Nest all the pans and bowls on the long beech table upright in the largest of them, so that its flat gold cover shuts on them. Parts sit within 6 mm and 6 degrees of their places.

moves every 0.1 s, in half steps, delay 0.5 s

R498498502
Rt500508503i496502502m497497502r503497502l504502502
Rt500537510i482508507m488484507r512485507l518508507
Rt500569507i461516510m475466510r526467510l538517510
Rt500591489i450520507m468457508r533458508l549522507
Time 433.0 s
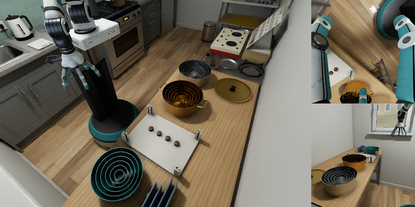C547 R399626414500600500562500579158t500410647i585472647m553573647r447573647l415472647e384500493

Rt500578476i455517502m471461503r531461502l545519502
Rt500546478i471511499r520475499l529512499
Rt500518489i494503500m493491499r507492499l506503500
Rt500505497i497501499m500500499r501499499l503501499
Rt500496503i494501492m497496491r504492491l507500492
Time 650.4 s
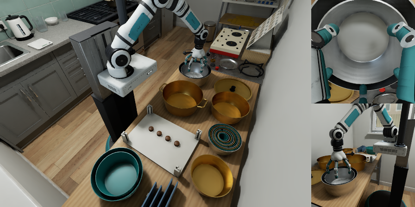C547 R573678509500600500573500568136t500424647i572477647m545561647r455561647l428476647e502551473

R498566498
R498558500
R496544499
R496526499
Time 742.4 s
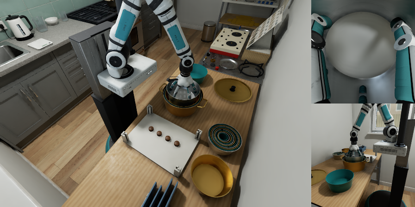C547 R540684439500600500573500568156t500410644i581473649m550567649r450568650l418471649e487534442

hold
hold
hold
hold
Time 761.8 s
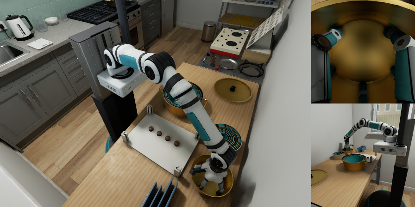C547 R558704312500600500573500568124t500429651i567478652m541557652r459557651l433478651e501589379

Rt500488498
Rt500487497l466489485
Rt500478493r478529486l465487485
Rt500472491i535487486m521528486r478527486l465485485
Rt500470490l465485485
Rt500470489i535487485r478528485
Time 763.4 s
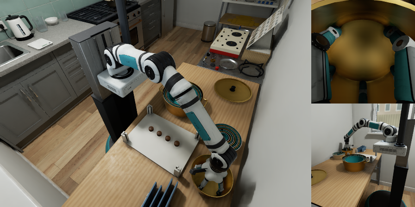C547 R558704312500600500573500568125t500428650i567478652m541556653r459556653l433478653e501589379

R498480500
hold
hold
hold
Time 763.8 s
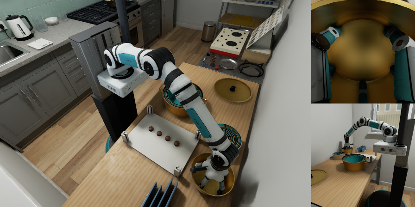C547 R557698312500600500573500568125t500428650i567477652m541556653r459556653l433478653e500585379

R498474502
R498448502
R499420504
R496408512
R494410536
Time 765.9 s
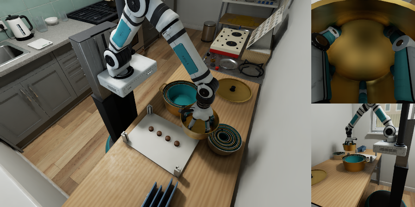C547 R549670371500600499573500568125t500428650i567477652m541556653r459556653l433477653e486540415

R482496604
R481498606
R483500607
R484512603
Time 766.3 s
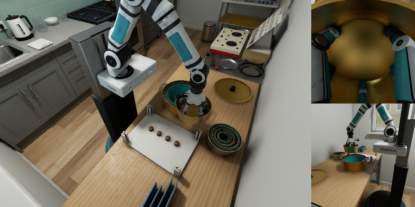C547 R545671394500600499573501568125t500428650i567477652m541556653r459556653l433477653e482534426

R485528593
R490560565
R494584536
R496590512
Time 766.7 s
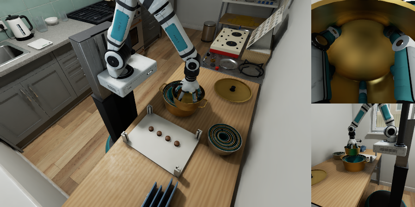C547 R542670418500600499573501568125t500428650i567477652m541556653r459556653l433477653e478530435

R498576502
R498554498
R498536500
R496524499
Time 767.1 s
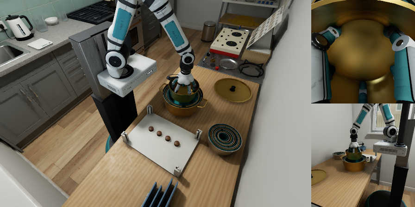C547 R539678437500600499573501568125t500428650i567477652m541556653r459556653l433477653e481531441

R496518499
R498508500
hold
hold
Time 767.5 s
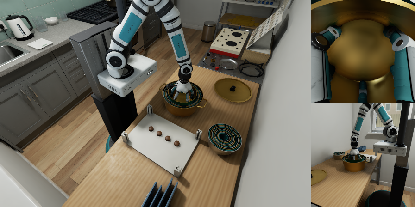C547 R539695439500600500573500568125t500428650i567477652m541556653r459556653l433477653e496540441

R496498499
Rt500494498i514496495m510515494r490515494l484496494
Rt500499497i511497495m508512494r492512494l487497494
Rt500502497i508498495m506509494r494509494l490498494
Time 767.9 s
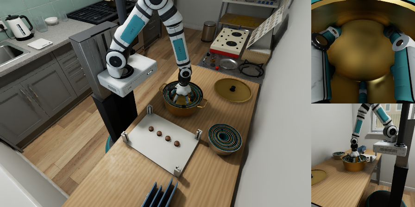C547 R539699439500600500573500568125t500428650i567477652m541556653r459556653l433477653e500543441

Rt500505498i505498496m504505495r496505495l494497495
Rt500507499i502498496m502502496r498501496l497497496
R498498500t500503499i500498497m500500497r500499497l499498497
Rt500501500i498499498m499498498r502497498l501499498
Rt500501500i498500499m499498499l501499498
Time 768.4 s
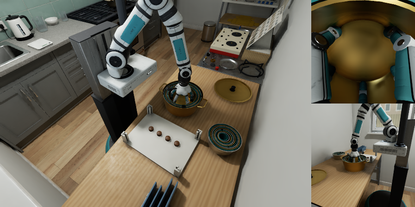C547 R539699439500600500573500568125t500429649i567478651m541557652r459557651l433479652e500543441

Ri498500500m498497500r503496500l502500499
Rt500503500i498500500m497496500l504500500
Rt500499500i499500500m500499500r501499500l501500500
R496498497t500512500i481506498m489485499r511484499l519506499
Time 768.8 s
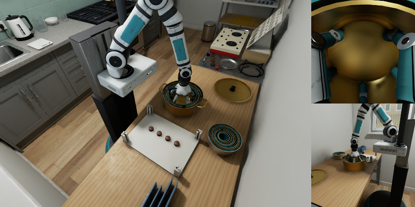C547 R539699439500600500573500568117t500435647i561481647m539554647r461554647l437481648e500543441

Rt500525497i465512492m479471493r521470493l535511493
Rt500500499i502499500m500501500r499501500l499500500
Rt500497500i509497501m504506501r495507501l492497501
Rt500488501i520493503m511515502r489516502l481494502
Rt500494500i511497500m506508500r494509500l490497500
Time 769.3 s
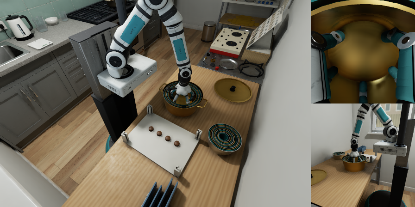C547 R539699439500600500573500568110t500436647i559481647m537551647r463551647l440481647e500543441

Rt500495500
Rr498503500
R498482500i502499500m501502500r499501500l498499500
R498454500t500496500i504498500m503504500r497503500l495498500
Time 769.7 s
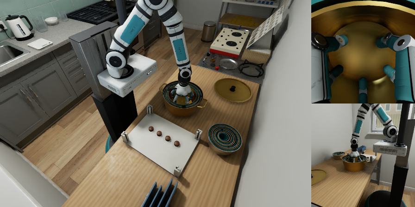C547 R539699438500600500573500568093t500444646i550484646m531543647r468543647l449483647e500543440

R496426499t500492500i507497500m505507500r495506500l492497500
R496408499t500490500i510497500m506508500r494508500l490497500
R506404487t500489500i511497500m507509500r493509500l489497500
R517410466t500489500i511497500m507509500r493510500l489497500
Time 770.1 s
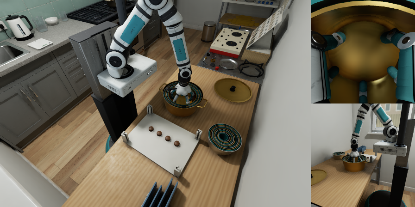C547 R539699438500600500573500568106t500439646i558481646m536549647r464550646l442481647e500543440

R533434442t500488500i511496500m507510500r493510500l489496500
R547466422t500489500i511496500m507510500r493510500l489496500
R552488411t500491501i511496500m507509500r494509500l489496500
R553496409t500494500r496506500
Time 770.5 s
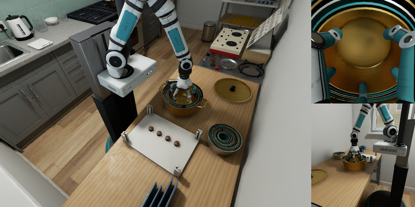C547 R539683438500600500573500568123t500430647i566478647m541556647r459556647l434478647e487535441

R553498409t500496500
R552500411
R552498411
R551498409
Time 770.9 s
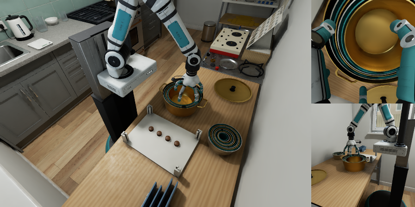C547 R547671425500600500573500568154t500415647i580474647m550569647r450569647l419474647e480531438

R551498409
R550498411
R552498411
R552498411
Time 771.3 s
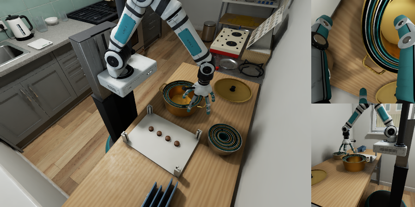C547 R560671405499600501573500568158t500410647i586472647m553573647r447573647l414472647e489537429

R552500411
R550500411
R545512422
R531532442
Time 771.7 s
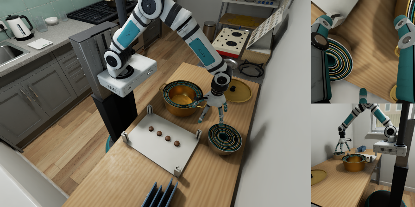C547 R571671386499600500573500568158t500410647i586472647m553573647r447573647l414472647e497545420

R517542466
R506534485
R501520496
hold
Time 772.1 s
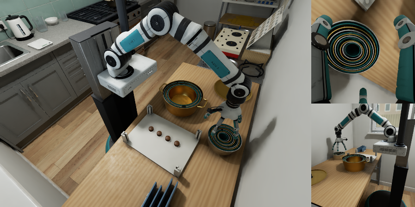C547 R583672367499600500573500568158t500410647i586472647m553573647r447573647l414472647e505556411

hold
hold
Rt500499499i502500499m501502499r499501499l499500499
Rt500491495i509497495m505508495r495507495l492497495
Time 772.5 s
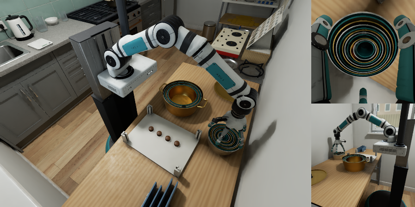C547 R587680360499600500573500568158t500410647i586472647m553573647r447573647l414472647e510566405

Rt500482488i518494489m511516489r489515489l482494489
Rt500477483i523492484m514520484r486520484l477492484
Rt500481485i519494486m512516486r488517486l480494486
Rt500490491
hold
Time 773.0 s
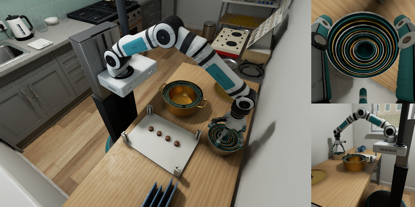C547 R587680360500600500573500568158t500409646i586472646m554573647r447573646l414472647e511567405

hold
hold
R496520499t500503503i496501503m498497502r502497503l504501502
R496540499t500507506i492502505m496494504r505493505l508502504
